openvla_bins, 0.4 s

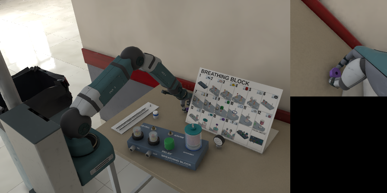R 238 69 1646, 12 83 54, 69 -46 56, 15, tips 15 26 124, 15 67 125, 7 44 66. Base. Camera 996, -12 -83 -54

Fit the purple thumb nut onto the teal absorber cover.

127 120 123 128 128 128 1 128 128 128 128 128 128 128 128 127 128 128 128
